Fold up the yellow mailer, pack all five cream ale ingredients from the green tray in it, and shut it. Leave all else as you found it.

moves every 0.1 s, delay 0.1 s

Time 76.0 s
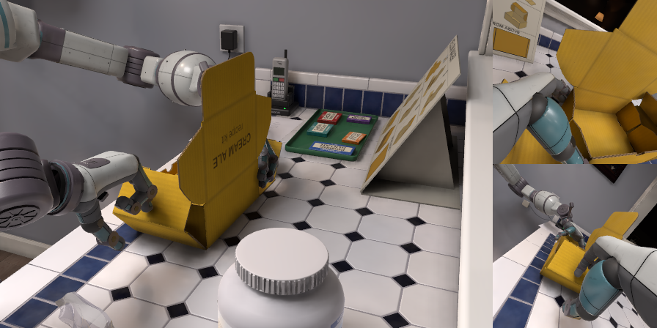C524 R458596415521591535547459578034t522520653i522595654m509555593e335583342 L492606480463556426408492539119t521522646i529363649m506365651e421587624

R512492526501500499500e517498506
R512494527502500499500i500502500e517501507
R512498527502500499500e516504508
R513501526e517505509
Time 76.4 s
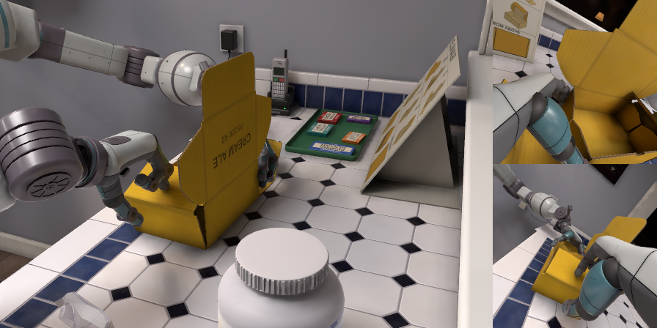C524 R464593428522590537546457578035t522520653i521596654m509555593e343583345 L492606480463556426408492539119t521522646i530363649m506365651e421587624

R513503524e517501509
R511505522497500501500e518496508
R508504518491500505500
R507504514486500508500t500502500
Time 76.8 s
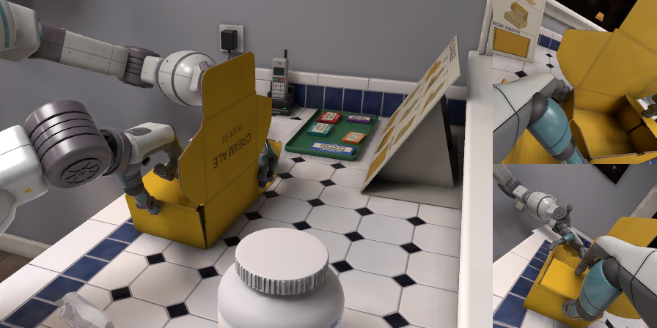C524 R468594436520592535547460579037t521518653i521597654m509555593e352581348 L492606480463556426408491539119t521522646i529363649m506365651e421587624

R506505510483501509500t500506500i500496500m500500499
R504508507483501509500t501510499i501492499m500499496
R503511506483500510500t501515499i501488499
R502512505484500509500t501512498i501492499m500500496
